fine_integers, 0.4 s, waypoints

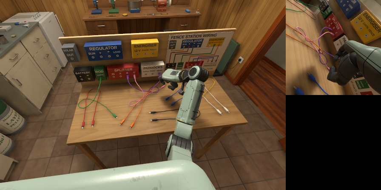R 263 654 108, 5 31 -95, -69 70 19, 11, tips 22 35 129, 24 78 130, 8 52 89, -13 48 79. Base. Head 83 48. Camera 40 78 682, 8 66 -74, 99 -12 0
26307,65388,10848,-10807,27432,4074,1054,2230,3530,12853,2366,7769,13033,802,5219,8922,-1330,4846,7947,0,0,0,14516,8385

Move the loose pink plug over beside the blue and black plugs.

31855,69895,3748,-7212,29476,361,1062,2230,3534,12853,2417,7804,13061,802,5223,8936,-1327,4844,7891,2,0,-3,14513,8385
